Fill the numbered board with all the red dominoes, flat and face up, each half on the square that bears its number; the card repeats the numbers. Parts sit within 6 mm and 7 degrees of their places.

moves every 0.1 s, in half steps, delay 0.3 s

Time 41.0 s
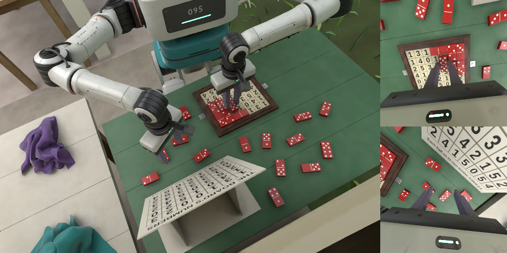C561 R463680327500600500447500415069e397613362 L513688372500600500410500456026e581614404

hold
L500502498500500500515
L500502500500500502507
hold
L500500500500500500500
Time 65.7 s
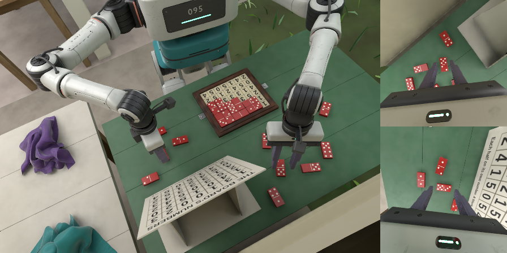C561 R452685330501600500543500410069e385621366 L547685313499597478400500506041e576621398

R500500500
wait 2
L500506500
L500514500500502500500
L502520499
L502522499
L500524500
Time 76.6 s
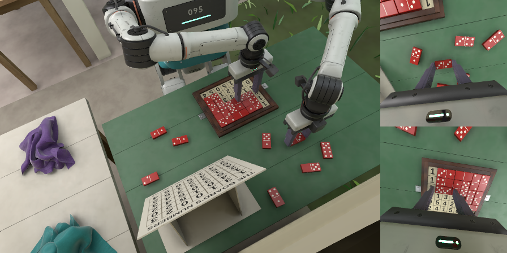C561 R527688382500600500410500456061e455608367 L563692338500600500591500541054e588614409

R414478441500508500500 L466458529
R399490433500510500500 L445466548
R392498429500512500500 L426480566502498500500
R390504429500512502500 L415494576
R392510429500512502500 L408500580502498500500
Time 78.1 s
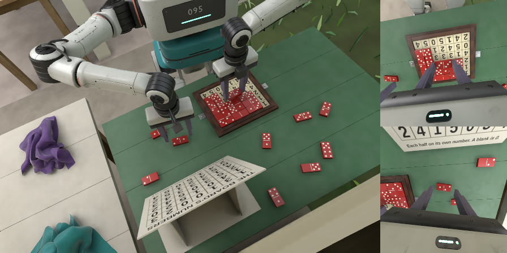C561 R467685343500600500403500476069e395611364 L514683381501600499590499543054e580595412

hold
hold
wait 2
R500508500 L500508500
R500514500 L500516500500498500500
R500520500500502500500 L500520500
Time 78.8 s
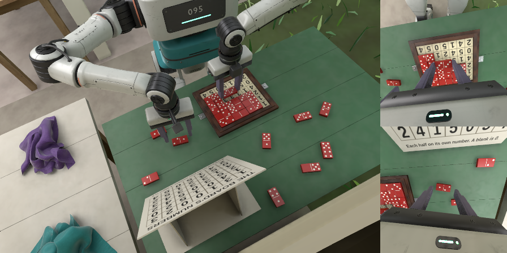C561 R467685343500600500403500476069e395611364 L512684383500600500590500543054e578595411

R502524500 L500518500
R502524500 L500514498
R500522500 L499510496
R500518500 L497506495
R500512500 L497502495
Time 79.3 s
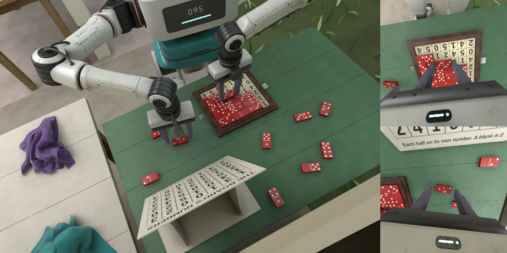C561 R467690343499600500403500477069e396613363 L512688383500600500590500544054e578596410

R500506500
R500502500500500500460 L500502498500500500515
R500500500500500500460 L500502500500500500507
R500500500500500500460
hold
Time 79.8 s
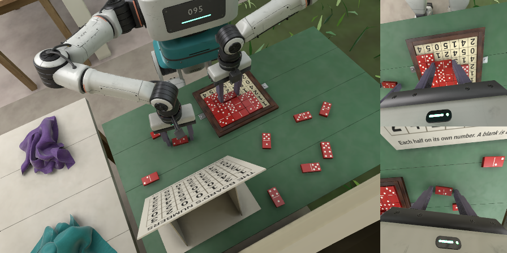C561 R467694343500600500403500477069e396614362 L512689382500600500590500544054e577597409

hold
hold
R500500500500500500460
R500500500500500500490
R500498500500500500490
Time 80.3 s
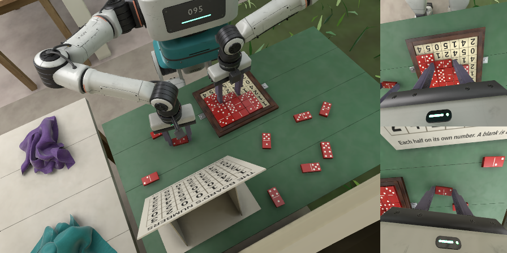C561 R467694343500600500403500477054e396614362 L512690382500600500590500544061e577597409

R500488500500500500490 L500492500
R500474500 L500480498
R501458502500494500500 L505468495500498500500
R507446506500486500500 L515462489500494500508
R516446517500466500500 L540462471500484500500
R526452529500442500500e516476502 L566466451500472500500
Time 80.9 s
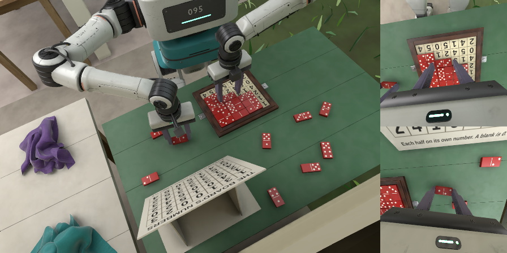C561 R467690343500600500403500476054e396613363 L512687382500600500590500544061e578597409

R533468539500422500500e523484498 L590478436500462500500
R538484545500410500500e529496493 L603490425500456500500
R542498548502404500500e533502490 L609496420500454500500e525512515
R542500546502402500500 L611500421500454498500
R542500546500404500500 L611502419499454498500
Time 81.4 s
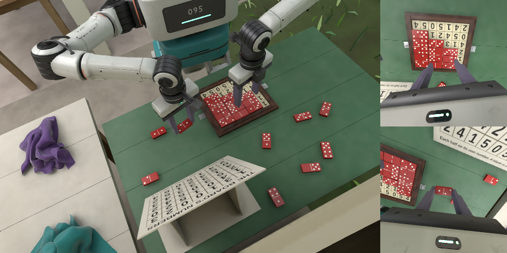C561 R473678350500600499427499432054e399608363 L528678370500600500576500564069e585596416

R542500548500404498500 L611504419499454498500
R542500548502402499500 L611512419498454500500
R542500548502404500500 L609520418498454500500
R542500548500404500500e549504494 L606526422499456498500
R542500548500402500500e549502496 L597526427499460498500
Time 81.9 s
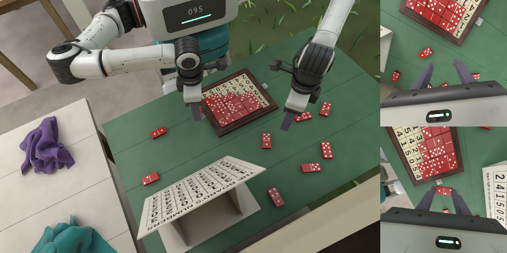C561 R485678363500600500510500401054e409609360 L558678348499600501542500591069e589601416

R542502548500402500500e549508496 L572520444499470498500
R542504546502404500500e550512496 L547516462499480498500
R540510545502404500500 L522510479497490497500
R542516548500404498500 L504506491
R540520547500408498500
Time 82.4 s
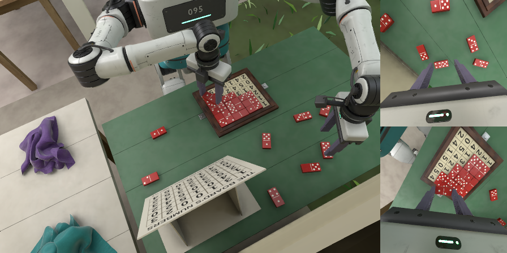C561 R497678376500600500586500449054e422611358 L583684330499600501507499600069e583612405

R537520542500416500500
R528516530500436500500
R518512519500458498500
R508508510500480498500 L500500500
R501504502500494500500
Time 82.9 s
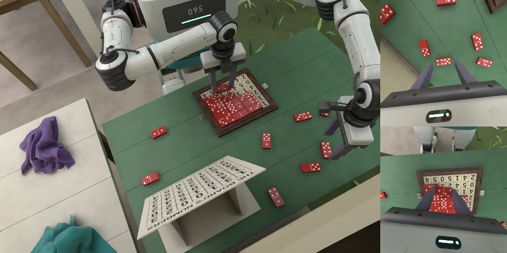C561 R507683388499600500595501530054e437617358 L585685328500600500505500600069e581614403

R500502500
hold
R500500500500500500500
hold
hold
R500508500 L500506500
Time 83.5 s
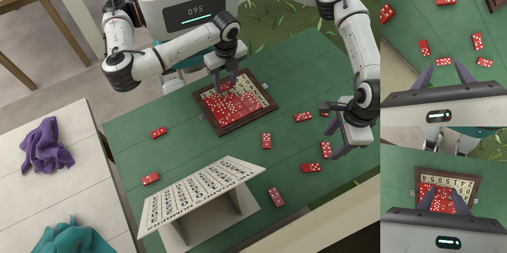C561 R509684390500600500590500543054e440619359 L585685328500600500505500600069e581614403

R500516498 L500514498
R500520498 L502522499
R500518500 L502524500
R500514500 L502524500
R499508496 L500522500
R497504495 L500518500
R497504495 L500510500
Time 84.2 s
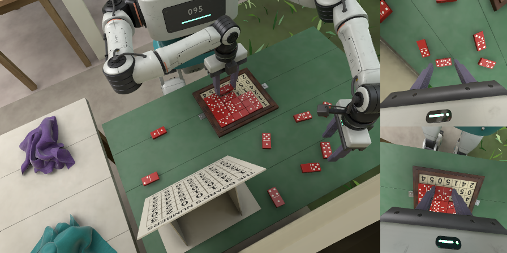C561 R509688389500600500590500543054e441621358 L585689328500600500505500600069e582616403

L500506500
R500502498500498500514 L498502500500498500460
R500500500500498500507 L500500500500498500460
R500500500500500500500 L500500498500500500460
L500500498500500500460
